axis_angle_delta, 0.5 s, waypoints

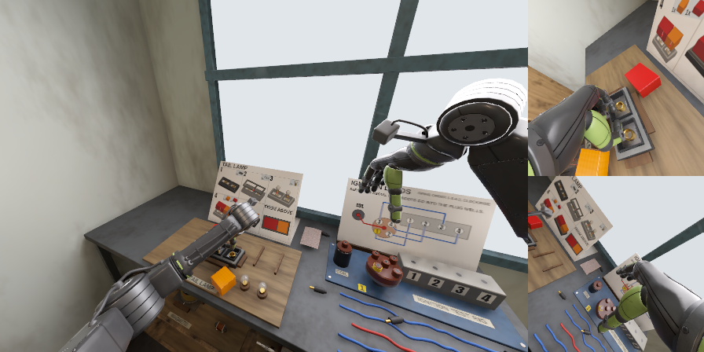R 455 -263 344, 0 0 -100, 100 0 0, 96, tips 15 -12 123, 21 106 124, 4 106 125, -13 107 122, -28 104 102. L 600 140 56, 9 -2 -100, -34 -94 -2, 8, tips 17 -31 106, 18 -63 108, 6 -43 74, -10 -41 66, -21 -39 59. Base. Camera 116 -2 558, 91 -1 -41, -1 -100 0

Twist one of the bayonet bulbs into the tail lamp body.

right position: 0.0 0.0 0.0; rotation: -0.52 -0.85 -0.03 0.1
left position: -0.2 0.1 4.1; rotation: 0.78 0.31 0.54 0.2; gripper: 0.8; thumb: 0.0 0.0 0.0; index: 0.0 0.0 0.0; middle: 0.0 0.0 0.0; ring: 0.0 0.0 0.0; little: 0.0 0.0 0.0
base: 0.0 0.0 0.0
